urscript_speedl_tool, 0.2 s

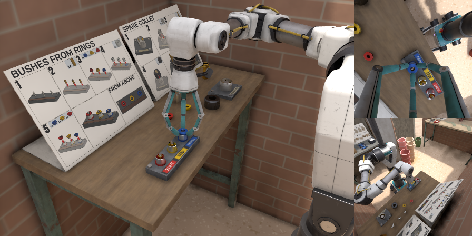R 19 519 741, 0 100 0, -4 0 -100, 26, tips 0 -20 199, 16 9 200, -16 9 200. Base. Camera 573, 0 54 84, 100 0 0

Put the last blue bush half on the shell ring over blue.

speedl(in_tool([-0.001, 0.001, 0.009, 0.00, 0.00, 0.00]), a=5)
rq_move(239)
set_thumb([0.000, 0.000, 0.000])
set_index([0.000, 0.000, 0.000])
set_middle([0.000, 0.000, 0.000])
set_base([0.000, 0.000, 0.00])
